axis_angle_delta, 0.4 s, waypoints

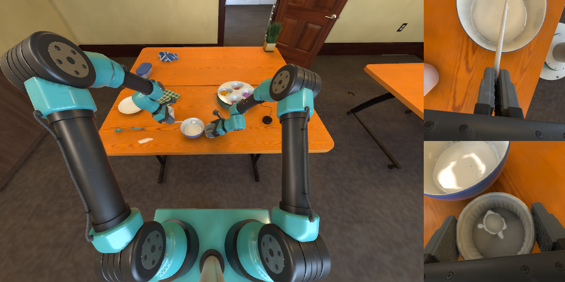R 624 5 40, 25 78 -58, 95 -31 0, 89. L 607 237 135, 6 -46 -88, -99 -14 1, 6. Camera 42 0 750, 57 0 -82, 0 -100 0

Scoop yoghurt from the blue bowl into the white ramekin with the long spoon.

right position: 0.0 0.0 0.0; gripper: 7.9
left position: 0.0 -1.1 -0.2; rotation: 1.00 0.02 0.04 0.2; gripper: 0.0
